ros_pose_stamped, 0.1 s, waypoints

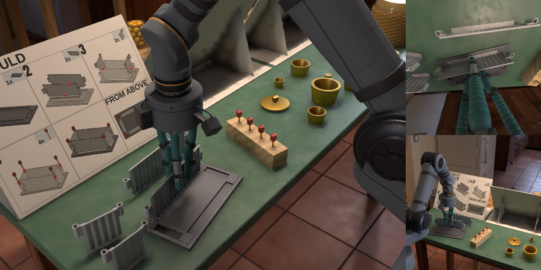R 575 -15 59, 1 0 -100, 67 -74 0, 26. Base. Camera 106 425 614, 55 -60 -58, -75 -66 -2
pose: {position: {x: 0.5750, y: -0.0149, z: 0.0591}, orientation: {x: -0.934, y: -0.358, z: -0.005, w: 0.000}}
gripper: {position: 0.0257}
base: {forward: 0.0000, left: 0.0000, turn_left: 0.000}

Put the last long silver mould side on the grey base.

pose: {position: {x: 0.5752, y: -0.0150, z: 0.0595}, orientation: {x: -0.935, y: -0.354, z: 0.000, w: -0.001}}
gripper: {position: 0.0285}
base: {forward: 0.0000, left: -0.0007, turn_left: 0.000}
